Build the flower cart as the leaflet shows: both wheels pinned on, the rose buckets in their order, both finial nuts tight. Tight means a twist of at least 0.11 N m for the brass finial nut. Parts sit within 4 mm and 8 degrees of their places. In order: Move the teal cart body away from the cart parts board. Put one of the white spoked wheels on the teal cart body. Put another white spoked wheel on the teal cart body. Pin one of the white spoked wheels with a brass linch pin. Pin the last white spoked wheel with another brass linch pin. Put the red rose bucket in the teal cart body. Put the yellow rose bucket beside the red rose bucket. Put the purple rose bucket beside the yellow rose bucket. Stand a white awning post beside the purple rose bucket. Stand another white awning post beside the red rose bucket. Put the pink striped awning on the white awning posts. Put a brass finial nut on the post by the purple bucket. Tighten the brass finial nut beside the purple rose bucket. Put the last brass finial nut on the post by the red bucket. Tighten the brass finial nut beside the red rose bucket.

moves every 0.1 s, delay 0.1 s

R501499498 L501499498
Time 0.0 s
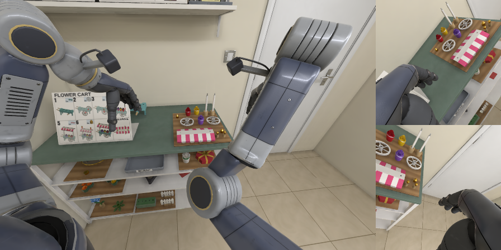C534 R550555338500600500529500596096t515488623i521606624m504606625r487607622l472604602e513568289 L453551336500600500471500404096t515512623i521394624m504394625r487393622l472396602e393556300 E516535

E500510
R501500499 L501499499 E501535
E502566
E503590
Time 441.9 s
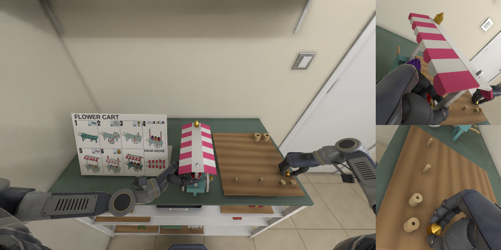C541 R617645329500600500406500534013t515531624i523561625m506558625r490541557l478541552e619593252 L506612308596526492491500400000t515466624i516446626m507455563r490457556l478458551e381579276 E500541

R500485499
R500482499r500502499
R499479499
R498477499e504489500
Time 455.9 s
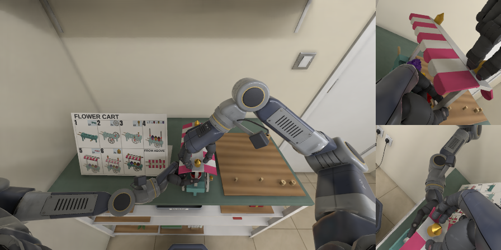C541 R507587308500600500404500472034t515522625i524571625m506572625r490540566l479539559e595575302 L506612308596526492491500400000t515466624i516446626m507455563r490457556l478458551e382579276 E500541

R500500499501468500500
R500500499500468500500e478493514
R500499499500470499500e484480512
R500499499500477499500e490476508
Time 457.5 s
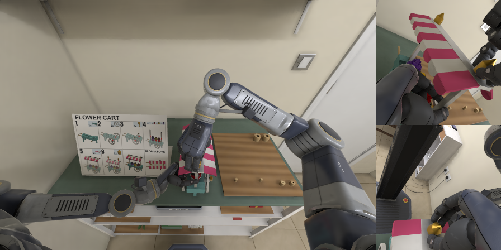C541 R507589308501600500448500414017t515531625i524564625m506563626r490540566l479539559e583566310 L506613308596526492491500400000t515466624i516446626m507455563r490457556l478458551e382580275 E500541

Ri500496500m500494500
Ri500495500m500500499
Ri500495500m500501499
Rt500503500i500500499m500497499
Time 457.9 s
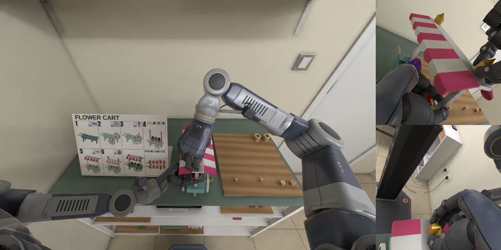C541 R507589308501600500448500414015t515529624i524560626m506560626r490540566l479539559e583566310 L506613308596526492491500400000t515466624i516445626m507455563r490457556l478458551e382580275 E500541

Rt501508499i499498499m500494499r500501498l500500499
Rt501506499i499499499r500500497l501500497
Ri499498499r500500497
Rt500506498i499497499r500500497
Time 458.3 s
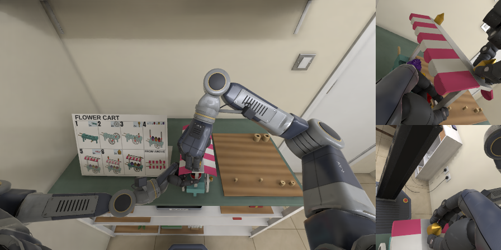C541 R507589308501600500448500414014t515531624i524560625m507559626r490540564l479539557e583566310 L506613308596526492491500400000t515466624i516445626m507455563r490457556l478458551e382580275 E500541

Rt500507498r500500497l500500498
Rm499495498r500500497l500500498
Rr500500497l500500498
Rr500501497l500501498
hold
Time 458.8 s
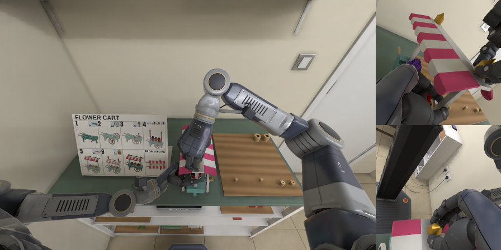C541 R507589308501600500448500414013t515531624i523560625m506558626r490540560l479539554e583566310 L506613308596526492491500400000t515466624i516445626m507455563r490457556l478458551e382580275 E500541

hold
R500499500500503500500r500501499l500501498
R501499499500507500500
R501499499501512500500e513498494
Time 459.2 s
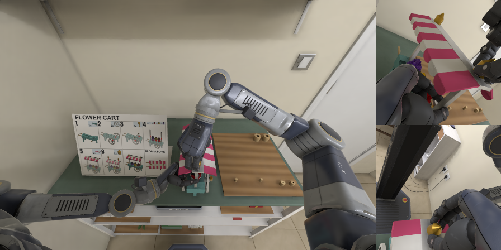C541 R507589308501600500446500416013t515531624i523560625m506558626r490541558l478541552e583566309 L506613308596526492491500400000t515465624i516445626m507455563r490457556l478458551e382580275 E500541

R500500499501516500500r499501499
R500500499500518501500
R501499499500519501500
R501499499500519500500e515497491
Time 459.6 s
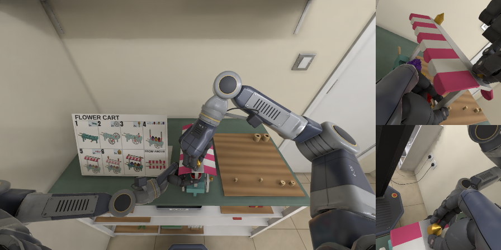C541 R507589308500600500427500432013t514531624i523560625m506558626r490542557l478541551e589566307 L506613308596526492491500400000t515465624i516445626m507455563r490457556l478458551e382580275 E500541

R500499499500518500500
R500499499500518500500
R500500499500518500500e514496490
R500500499501519500500
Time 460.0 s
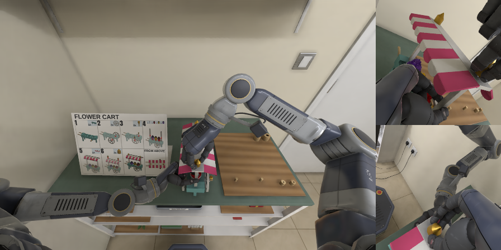C541 R507588308501600500411501455013t514531624i523560625m506558626r490542557l478541551e595564302 L506612308596526492491500400000t515466624i516445626m507455563r490457556l478458551e382579276 E500541

R500499498501519500500
R501499499500518501500
R501499499500518501500e512492489
R500499499500519500500
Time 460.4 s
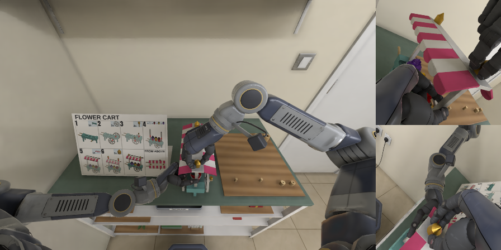C541 R507588308500600500402500482013t514531624i523560625m506558626r490542557l478541551e601562298 L506613308596526492491500400000t515466624i516445626m507455563r490457556l478458551e382580275 E500541

R500499499500519500500
R500499499501518500500
R500500499501518500500e508485491
R500500499500519500500
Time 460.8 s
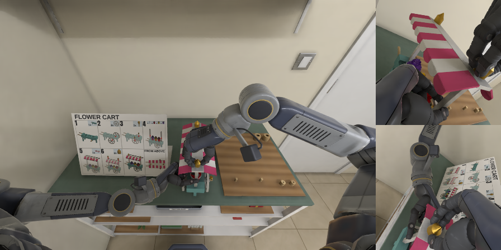C541 R506588308501600500401501511013t514531624i523560625m506558625r490542557l478541551e605557294 L506613308596526492491500400000t515466624i516445626m507455563r490457556l478458551e382580275 E500541

R501499499500519500500
R500499499500518500500
R499499499500518500500e499493500
R500499499500519500500e497497503
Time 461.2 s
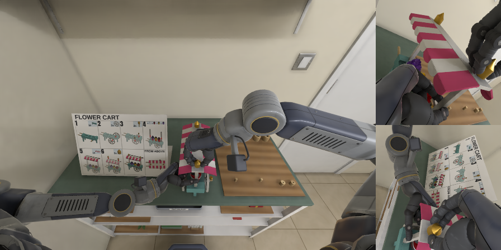C541 R507588308501600500408501539013t514531624i523560625m506558625r490542557l478541551e607550291 L506613308596526492491500400000t515466624i516445626m507455563r490457556l478458551e382580275 E500541

R500500499500519500500e495501506
R500500500501519500500e493497506
R499499499501519500500t501507498i500497499m500495498e491494508
R500499499500518500500r500501499e489496510
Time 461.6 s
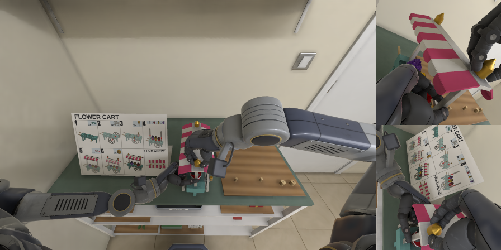C541 R506588308501600500423500564013t514531624i523560625m506558625r490542557l478541551e605548292 L506612308596526492492500400000t515466624i516445626m507455563r490457556l478458551e382579276 E500541

R500500499500518500500
R500500499500519500500t501509498e485494512
R499499498500519500500t501507499i500498500m500496498e482499515
R499499499500519500500t502508498
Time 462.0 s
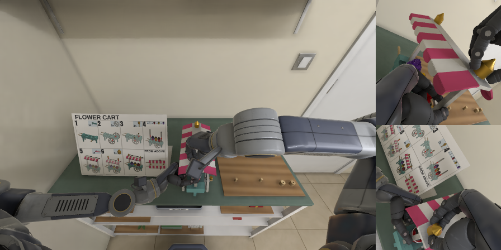C541 R506588308500600500444500583013t514531624i524559625m506557625r490543556l478541551e600546297 L506613308596526492491500400000t515466624i516445626m507455563r490457556l478458551e382580275 E500541

R500499499500519500500t502510497i499497499m500495497
R500499499500519500500t503511497m500494497e479491512
R500499498500518500500e476498515
R500499499500515500500
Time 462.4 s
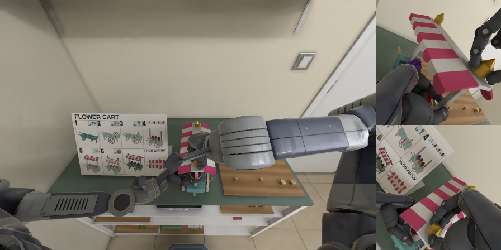C541 R506588308500600500470500595012t514531624i524560625m506558625r490543556l478541551e592542302 L506612308596526492491500400000t515466624i516445626m507455563r490457556l478458551e382579276 E500541

R500499499500512499500i499496499
R500499499500507499500
R500499499500503500500
Rt502507498i500497499m500495498l500501500
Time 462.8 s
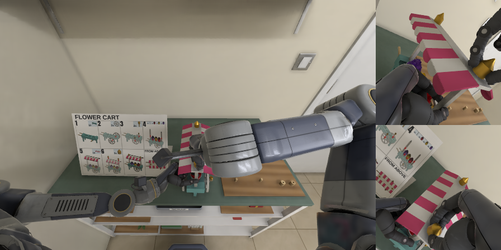C541 R506588308501600500484500599012t514531624i523560625m506558625r490543556l478541551e585540305 L506613308596526492492500400000t515466624i516445626m507455563r490457556l478458551e382580275 E500541

Ri500498499
Rt502506499m500496498
Rt501503499i499499500m500498499
Rt499500500i499500500m500501500l500499500
Rt500499500i500502500m500502500
Rt500498500i500503500m500503500
Rt500496500i500504500m500504500
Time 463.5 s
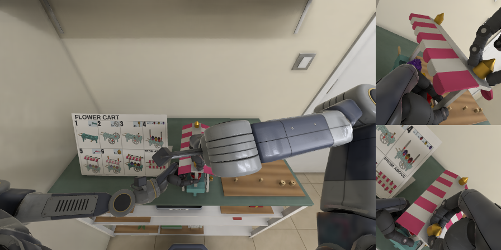C541 R506588308500600500485500599016t514529624i523561625m507560625r490543556l478541551e585540305 L506613308596526492491500400000t515466624i516445626m507455563r490457556l478458551e382580275 E500541

Rt501491500i500510500m500513500r500499502l501500501
Rr500498506l501498505
Rt501497500m500508500r500499504l501499504
Rm500502500r500497504
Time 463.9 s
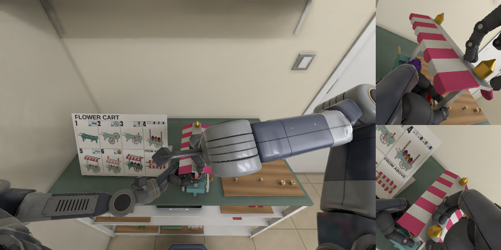C541 R506588308500600500485500599035t515521624i524570625m507572625r490541560l478540554e585540305 L506613308596526492491500400000t515466624i516445626m507455563r490457556l478458551e382580275 E500541

Rr500498504l501499503
hold
R501498499l501499503
R501498499500495500500r500501502l500500502
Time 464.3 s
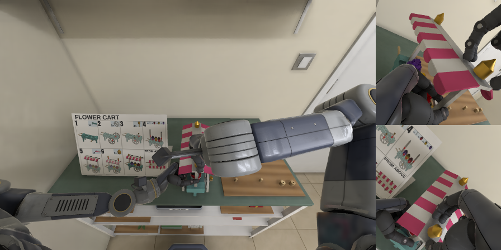C541 R506588308500600500485500599035t515522624i524571625m507572625r490539564l479539557e585540305 L506613308596526492491500400000t515466624i516445626m507455563r490457556l478458551e382580275 E500541

R500499499500488500500
R500500499500480500500l500500501
R501500499500473500500
R501499499500469500500
